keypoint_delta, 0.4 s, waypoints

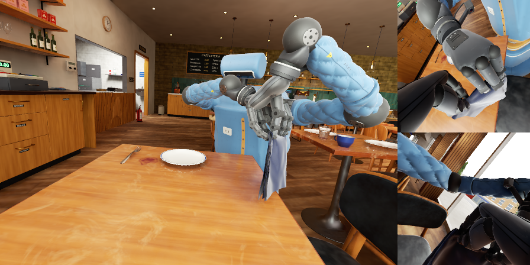R 251 90 525, 35 88 -32, 65 -48 -59, 0, tips 16 36 124, 24 50 125, 6 50 125, -13 48 121. L 189 88 458, 23 95 -22, 70 -31 -64, 0, tips 16 -41 124, 24 -54 125, 6 -53 126, -13 -47 121. Camera 279, 2 21 98, 100 -7 0

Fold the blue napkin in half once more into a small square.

R461540537496502503497503503t505528487i499483492m500490495r500500500 L460543535501499499495501504t504473488i499517492m500510495r500500500
